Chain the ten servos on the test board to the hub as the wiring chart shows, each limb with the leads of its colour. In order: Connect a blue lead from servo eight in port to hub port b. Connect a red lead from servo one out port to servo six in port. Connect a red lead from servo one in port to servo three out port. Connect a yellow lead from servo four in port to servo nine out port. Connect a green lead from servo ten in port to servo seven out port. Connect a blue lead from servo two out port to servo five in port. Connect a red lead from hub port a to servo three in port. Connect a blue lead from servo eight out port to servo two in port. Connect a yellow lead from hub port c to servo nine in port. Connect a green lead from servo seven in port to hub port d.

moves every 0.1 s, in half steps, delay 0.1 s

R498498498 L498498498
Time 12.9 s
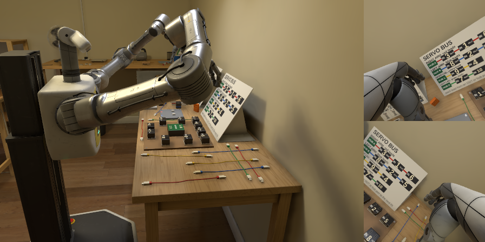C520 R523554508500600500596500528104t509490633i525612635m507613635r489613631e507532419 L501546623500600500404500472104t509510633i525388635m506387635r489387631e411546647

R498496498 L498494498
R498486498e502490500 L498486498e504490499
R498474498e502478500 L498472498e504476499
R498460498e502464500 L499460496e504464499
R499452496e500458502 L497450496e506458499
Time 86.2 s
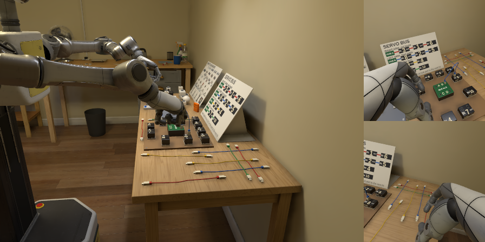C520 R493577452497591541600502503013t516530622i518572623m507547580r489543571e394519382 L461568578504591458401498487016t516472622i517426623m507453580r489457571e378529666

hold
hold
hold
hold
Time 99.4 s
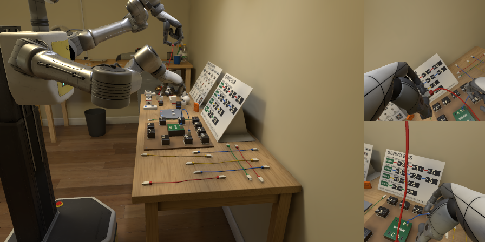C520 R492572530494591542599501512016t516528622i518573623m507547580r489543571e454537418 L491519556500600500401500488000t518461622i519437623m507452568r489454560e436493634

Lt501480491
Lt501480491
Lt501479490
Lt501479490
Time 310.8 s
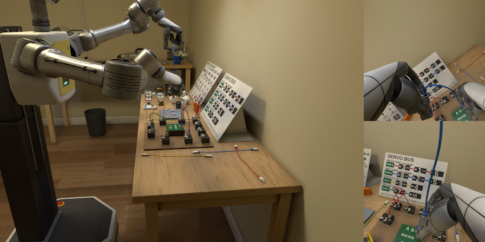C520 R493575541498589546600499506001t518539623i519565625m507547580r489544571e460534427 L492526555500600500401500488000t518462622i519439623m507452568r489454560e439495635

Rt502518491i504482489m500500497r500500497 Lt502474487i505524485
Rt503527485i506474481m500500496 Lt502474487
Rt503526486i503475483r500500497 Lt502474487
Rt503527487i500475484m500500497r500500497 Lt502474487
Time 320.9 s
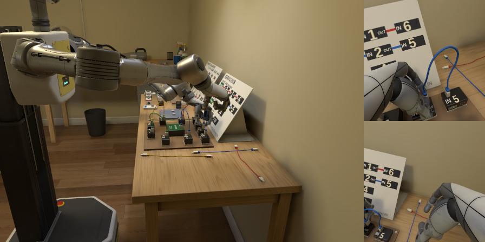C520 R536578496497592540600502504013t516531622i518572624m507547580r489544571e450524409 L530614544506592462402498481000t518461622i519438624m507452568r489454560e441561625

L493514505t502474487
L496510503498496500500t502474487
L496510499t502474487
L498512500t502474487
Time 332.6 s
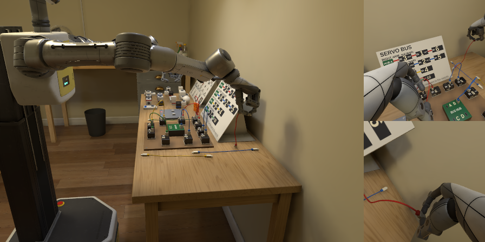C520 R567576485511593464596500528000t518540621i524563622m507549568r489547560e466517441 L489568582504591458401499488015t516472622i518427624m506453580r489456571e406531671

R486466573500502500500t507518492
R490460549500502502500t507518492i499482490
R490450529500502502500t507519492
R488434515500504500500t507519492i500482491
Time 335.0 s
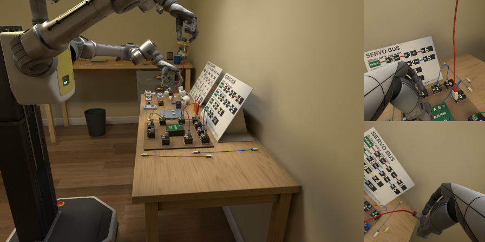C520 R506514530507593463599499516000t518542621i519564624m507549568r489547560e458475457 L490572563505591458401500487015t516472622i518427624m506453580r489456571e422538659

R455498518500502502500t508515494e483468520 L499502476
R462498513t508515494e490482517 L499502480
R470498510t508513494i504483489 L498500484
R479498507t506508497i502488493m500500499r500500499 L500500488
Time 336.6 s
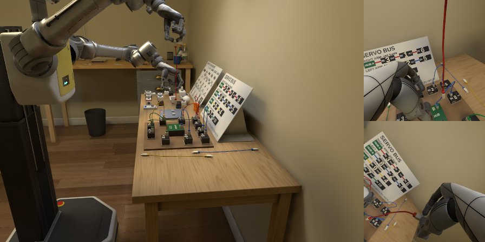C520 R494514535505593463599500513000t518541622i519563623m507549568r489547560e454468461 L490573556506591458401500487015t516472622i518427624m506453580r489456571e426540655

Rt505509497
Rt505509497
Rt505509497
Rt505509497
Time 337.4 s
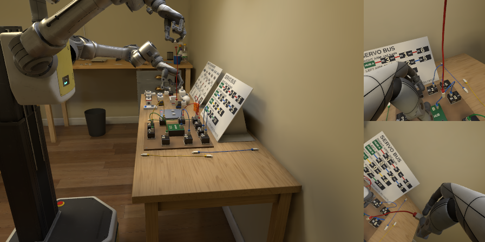C520 R495514535505593463599500513000t518541623i519563623m507549568r489547560e454468461 L490573556505591458401500487015t516472622i518427624m506453580r489456571e426540655

Rt505508496
Rt505508497
Rt505509497
Rt505509497
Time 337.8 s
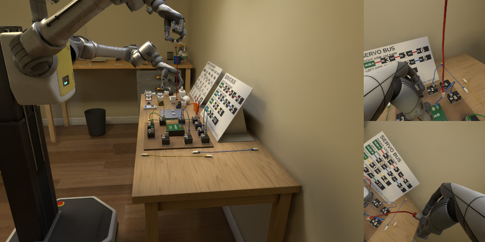C520 R495514535505593463599500513000t518541622i519563623m507549568r489547560e454468461 L490573556505591458401500487015t516472622i518427624m506453580r489456571e426540655

Rt505509497
Rt505508497
Rt505508496
Rt505508496
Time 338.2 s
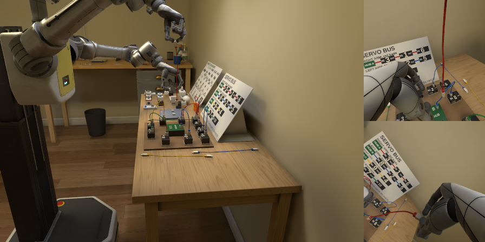C520 R495514535505593463599500513000t518541623i519563623m507549568r489547560e454468461 L490573556505591458401500487015t516472622i518427624m506453580r489456571e426540655

Rt505508497
Rt505509497 L499500496498502500500
Rt505509497 L503506492498506500500
Rt505509497 L510516487496510499500
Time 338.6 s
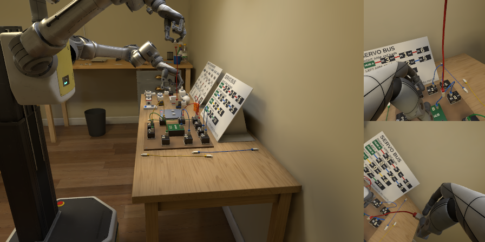C520 R495514535505593463599500513000t518541622i519563623m507549568r489547560e454468461 L490573556505591458401500487015t516472622i518427624m506453580r489456571e426540655

Rt505508496 L517526478492518499500
Rt505508496 L522536473490524499500
Rt505508496 L524538469490526499500
Rt505509497 L521534466490524499500
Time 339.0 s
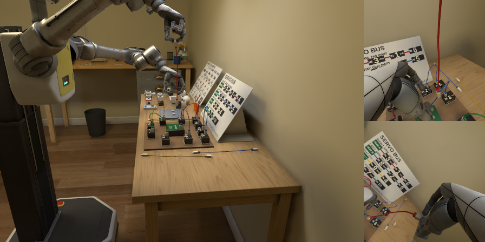C520 R495514535505593463599500513000t518541622i519563623m507549568r489547560e454468461 L493578552500589454400500499015t516472622i518427624m506453580r489456571e426544654

Rt505509497 L511524463492518499500
Rt505509497 L502516466
Rt505508497 L497508473
Rt505508497 L496502481
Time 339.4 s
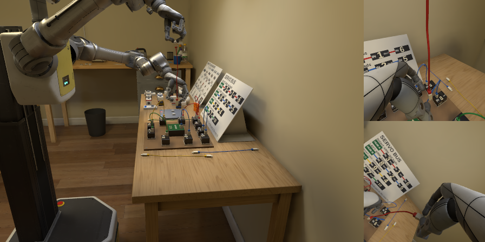C520 R495514535505593463599500513000t518541622i519563623m507549568r489547560e454468461 L496584545494586450401500512015t516472622i518427624m506453580r489456571e428548650

Rt505508497
Rt505509497
Rt505509497
Rt504508496i502490495 L498500500500502500500
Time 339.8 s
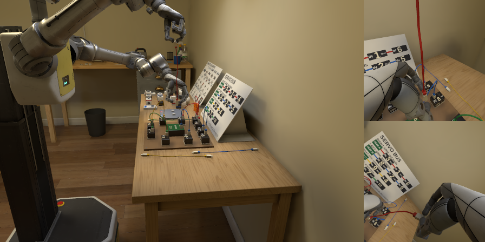C520 R495514535505593463599500513000t518541623i519563623m507549568r489547560e454468461 L496584543494586450401500512015t516472622i518427624m506453580r489456571e429550649

Rt504508496
Rt504508496 L498498498
Rt504509497
Rt504509497
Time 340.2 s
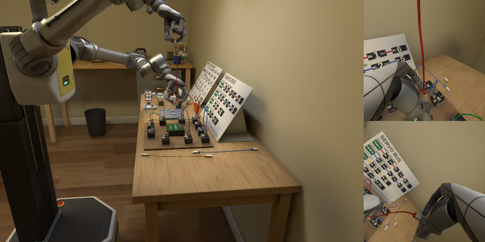C520 R495514535505593463599500513000t518540622i519563623m507549568r489547560e454468461 L496584543494586450401500513015t516472622i518427624m506453580r489456571e429550649

Rt504509497 L500498500502498500500
Rt504509497 L502496500504494501500
Rt504509496 L502496498t501497500i500504500
Rt504509496 Lt501495500i500505500
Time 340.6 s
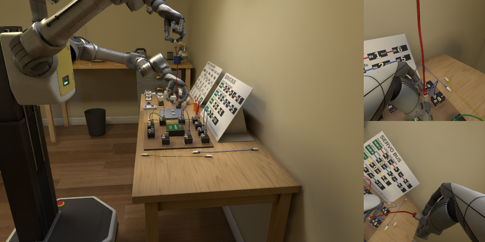C520 R495514535505593463599500513000t518540623i519562623m507549568r489547560e454468461 L497584543495587451401500511015t516472622i518427624m506453580r489456571e430549648

Rt504509496 Li500505500
Rt504509497 Lt501496500i501505500
Rt504509497 Lt501496500i501505500
Rt504509497 Lt501496500i501505500
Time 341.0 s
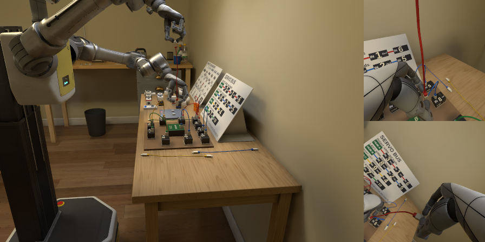C520 R495514535505593463599500513000t518540623i519562623m507549568r489547560e454468461 L497584543495587451400500510007t517467622i518432624m507453580r489456571e430549648

Rt504509496 Lt501496500i500505500
Rt504509496i501491496 Lt501496500i500505500
Rt504509496 Lt501495498i501506496
Rt504509496 Lt501485494i503516490m500500497r500500497
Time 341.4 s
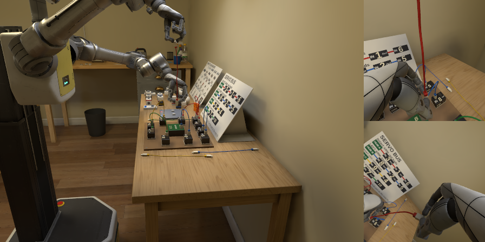C520 R495514535505593463599500513000t518540623i519562623m507549568r489547560e454468461 L497584543495587451400500510001t517463622i519437625m507454580r489456571e430549648

Rt504509496 Lt503476488i505523484
Rt504509496 Lt503474488i505523485m500500496r500500497
Rt504509496 Lt503474488i505523485m500500497r500500497
Rt504509496 Lt503474488m500500497r500500497
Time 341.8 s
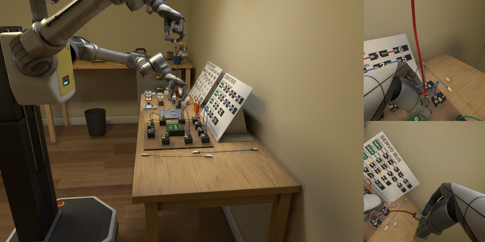C520 R495514535505593463599500513000t518540622i519562623m507549568r489547560e454468461 L497584543495587451400500510000t518462621i519438623m507453576r489456568e430549648

Rt504509496 Lt503474488i505524485m500500497r500499497
Rt504509497 Lt503474488m500500497r500499497
Rt504509497 Lt503474488m500500497r500499497
R497502496502500500500t504509497 L497494504502498498500t503474488m500500497r500499497
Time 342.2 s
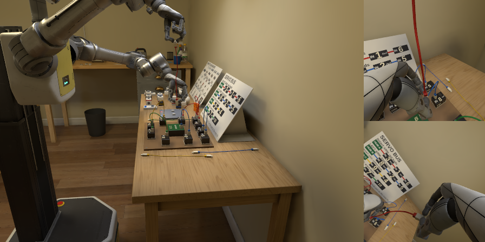C520 R495514535505593463599500513000t518540622i519563624m507549568r489547560e454468461 L497584543495587451400500510000t518462622i519438623m507453572r489455564e430549648

R497506490506500501500t504509496 L494484511504496499500t503474488m500499497
R499518480514500502500t504509496i502491495 L489468525506492499500t502474487r500499498
R502530468522500503500t504509496 L485450540510486501500t502474487m500499499r500499499e491456525
R503542458530500504500t504509496 L481434554514482500500t502474487m500499499e488436531
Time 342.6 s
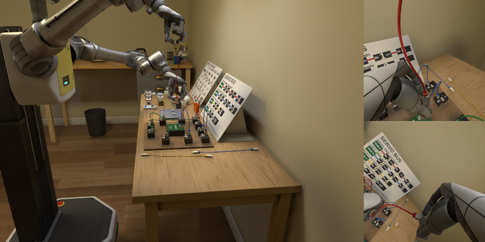C520 R495516534504594467599500513000t518540622i519562624m507549568r489547560e455470458 L496581546497588453400500507000t518462622i519438623m507452569r489454561e429547650

R504550450534500504500t504510496i502490495 L478422562516480500500t502474487e486426530
R504560452538500505500t504510497 L478414558518480500500t502474487e489420525
R503568460538500505500t504509497 L482410548520482503500t502474487e501416508
R501580474538500505500t500509497i501492497 L488408527524488503500t502474487e515414492
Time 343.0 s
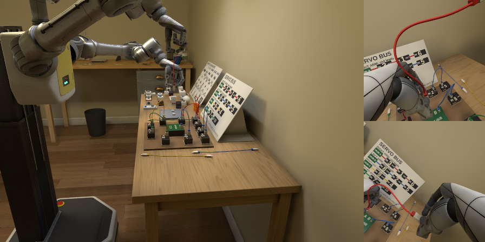C520 R496527526502599489599500513000t519545621i520557621m507549568r489547560e455479439 L492567558503592462400501493000t518462622i519438623m507452568r489454560e426533656

R500590488538500505500t501511495i502490495 L493406507526494503500t502474487e528410469
R498574498529500506500t500500502i499501503m499498513r500496511 L497424494522498503500t502474487e529426465
R498538500516500502500i499499502 L497458494514498502500t502474487
Ri498498501m500500509 Lt502474487
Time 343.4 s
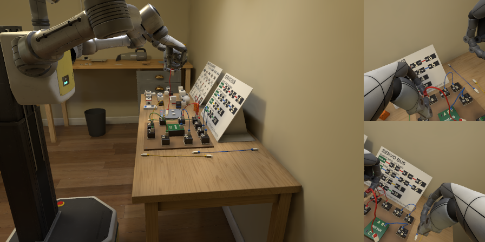C520 R496543524498599513599500513000t519546621i522558622m507547571r489545563e455494425 L491550562504597476401501487000t518462622i519438623m507451568r489454560e430517653

Rt501508497i501492496m500501501r500501501 Lt502474487
Rt501507497i501494497m500500496r500500497 Lt502474487
Rt500504498i500497498r500500497 Lt502474487
Ri500497499m500500497r500500497 Lt502474487
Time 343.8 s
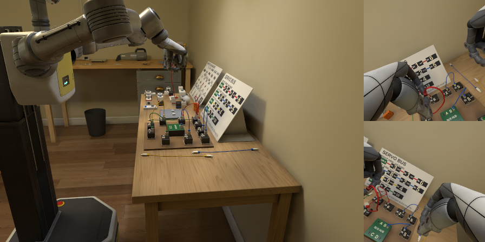C520 R496544525498599515599500513000t519545623i520557624m507547578r489544570e455496424 L491549562503598479401501487000t518462622i519438623m507451568r489454560e430515652

Ri501498499m500500497r500501497 Lt502474487
Ri501498499 Lt502474487
Rt501503499m500500498 Lt502474487
Lt502474487
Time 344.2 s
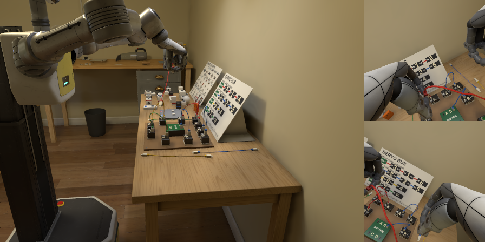C520 R496544524498599515599500513000t519545622i520558624m507547574r489544566e455496424 L491549562503598479401501487001t518462622i519438623m507451568r489454560e431515651

Lt502474487i505524485
Lt502474487
Rt500501499i500499499m500500502r500500501 L498492500t502474487
Rt500498499i500501499m500501504r500500504 L498486500502500500500t502474487
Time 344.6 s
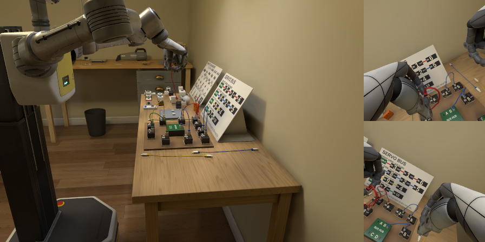C520 R496544524498599515599500513000t519545623i520558624m507547573r489544566e455496424 L491549562503598479401501487000t518462622i519438623m507451568r489454560e431515651

R498502500t499493500i499505500m500501504r500499505 L498478498506500501500t502474487
R496506501502500500500t499496500i499502500m500500502r500499504 L499470496508500501500t502474487
R496516503506500501500t499495500i499504500m500500502 L499464492510500501500t502474487
R495528505510500501500i499503500m500500502r500500501 L499458490510500501500t502474487
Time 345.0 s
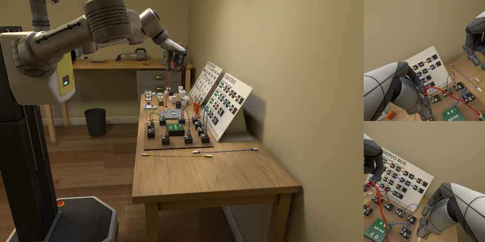C520 R496545525498599516599500513000t518540622i519561624m507548577r489543571e455496424 L491545562503598482401500487000t518462622i519438623m507451568r489454560e432512650

R495540507512500502500t499495500i499506500m500500502 L498454486512500502500t502474487
R493550509516500502500t500498500i500503500 L500450484512500502500t502474487
R492556513518500502500t499496500i499505500 L500450482514500502500t502474487
R492560513518500502500 L500454482512500502500t502474487
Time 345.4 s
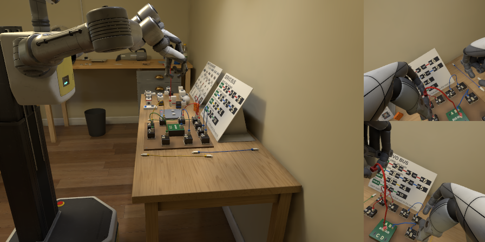C520 R495553527497597523599500513005t517536622i519566623m507547580r489543571e456503422 L491536560502599490401500487000t518462622i519438623m507451568r489454560e435504644

R490560513518500502500t499495500i499506500 L500462482510500501500t502474487
R490558513518500500500t499494500i499506500e500558486 L500470484508500501500t502474487
R492550511516500500500 L498476486508500501500t502474487i504523486
R495540509514500502500 L499480490t502474487
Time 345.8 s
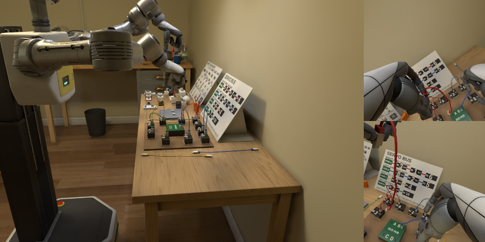C520 R494565530495594535599500513013t516530622i518573623m507547580r489543571e456515420 L492529556500600497401500487000t518462622i519438623m507451568r489454560e437498638

R495526507510500501500 L499486494t502474487
R496516503 L498492498502500500500t502474487
R496508503502500500500 Lt502474487
Ri500499500 L496498499t502474487
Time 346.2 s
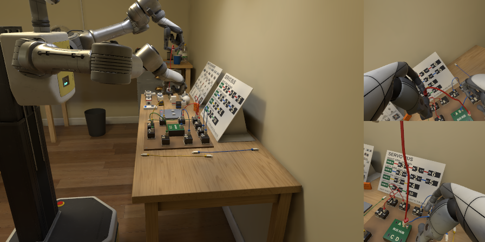C520 R493571531495591541599500513017t516528622i517575624m507547580r489543571e456522418 L492526555500600500401500487000t518461622i520438623m507451568r489454560e439495635

Lt502474487
Lt502474487
Lt502474487
Lt502474487
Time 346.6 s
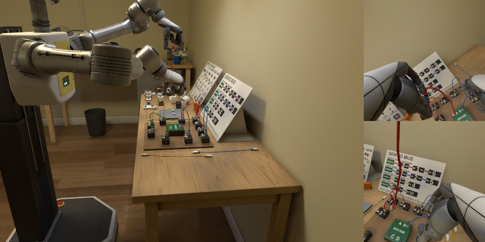C520 R493572531494591542599500513017t516528622i517574624m507547580r489543571e456523418 L492526555500600500401500487000t518461622i520438623m507451568r489454560e439495634

L498498502t502474487
R500498502 L497498504t502474487
Lt502474487
Lt502474487
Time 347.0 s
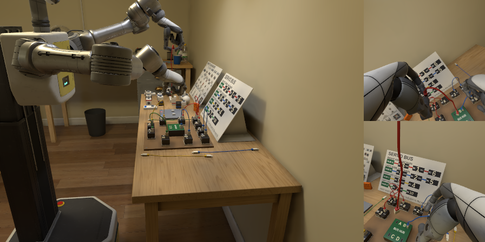C520 R493572531494591542599500513017t516528622i517574624m507547580r489543571e456523418 L492526555500600500401500487000t518461622i520438623m507451568r489454560e439495635

Lt502474487
R496496501 Lt502474487
Lt502474487i504523486
R498498502 Lt502474487
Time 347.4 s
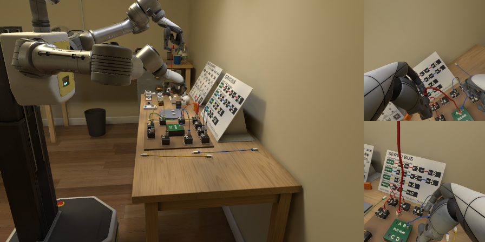C520 R493572532494591542599500513017t516528622i517574624m507547580r489543571e456523419 L492526555500600500401500487000t518461622i520438623m507451568r489454560e439495635

Lt502474487
Lt503474487
Lt503474487
Lt503474486
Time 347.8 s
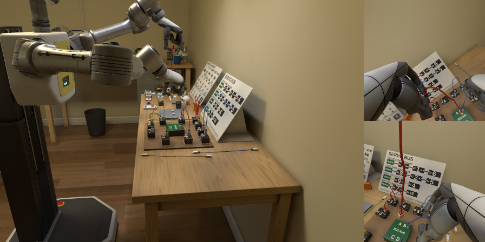C520 R493572532494591542599500513017t516528622i517574624m507547580r489543571e456523419 L492526555500600500401500487000t518462622i519438623m507451568r489454560e439495635

Lt503474486
Lt503474486
Lt503474487
Lt503474487
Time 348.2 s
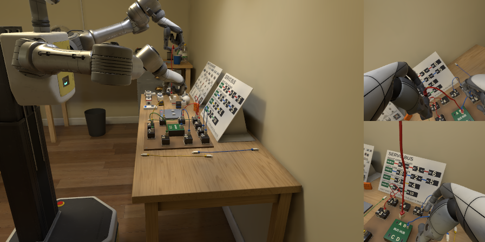C520 R493572532494591542599500513017t516528622i517574624m507547580r489543571e456523419 L492526555500600500401500487000t518461622i519438623m507451568r489454560e439495635

Lt503474487
Lt503474486
Lt503474486
Lt502474486
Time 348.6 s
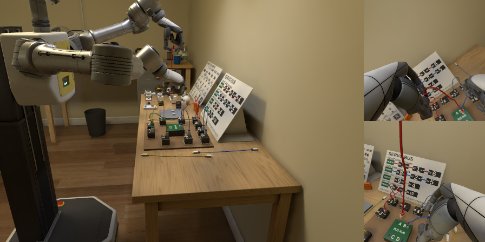C520 R493572532494591542599500513017t516528622i517574624m507547580r489543571e456523419 L492526555500600500401500487000t518461622i519438623m507451568r489454560e439495635

Lt502474486
Lt502474486
Lt502474486
Lt502474486
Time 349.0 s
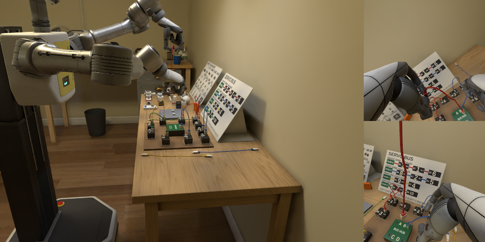C520 R493572532494591542599500513017t516528622i517574624m507547580r489543571e456523419 L492526555500600500401500487000t518461622i519438623m507451568r489454560e439495635

Lt502474486
Lt502474486
Lt502474486
R496498499502502500500 L496498499500496500500t502474486
R494498499502504498500 L494496501500492500500t502474486
R492498499502504498500 L492494501500488498500t502474486
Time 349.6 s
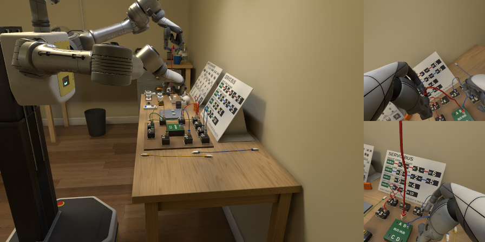C520 R493572532495590542599500513017t516528622i517574624m507547580r489543571e456523418 L492526555500600500401500486000t518461622i519438623m507451568r489454560e439495634

R490496499504506499500 L490494501500484498500t502474486e499480490
R490496497506508499500 L488494500500478500500t502474486e496464485
R486496496506510499500 L488492500500474500500t502474486e492454483
R486496498506510497500 L486492498500474500500t502474486e488448480
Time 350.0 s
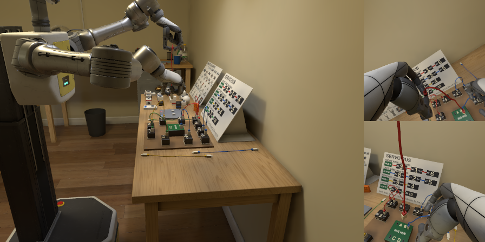C520 R492571531497589545600499509017t516528622i517574624m507547580r489543571e456525418 L491525555500600500403500475000t518461622i519438623m507451568r489454560e438491633

R486496498508510497500 L488492500500476500500t502474486e488452480
R484496498508510497500 L490494501500480500500t502474486e492464483
R484496496508512497500 L492496501500484500500t502474486e494474485
R486498498506510499500 L492496501500490500500t502474486e496480487
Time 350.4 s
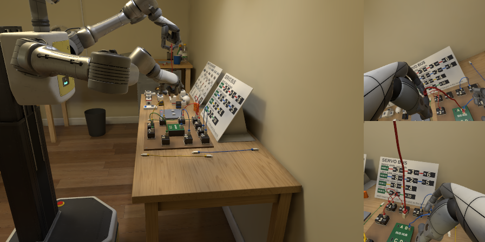C520 R490571531502587550600497501017t516528622i517574624m507547580r489543571e455528416 L489524555500600500409500459000t518461622i519438623m507451568r489454560e436481629

R488498498506508499500 L494496501500494500500t502474486e495484491
R490498501504508499500 Lt502474486
R490500501504506499500 Lt502474486
R494498501 Lt502474486
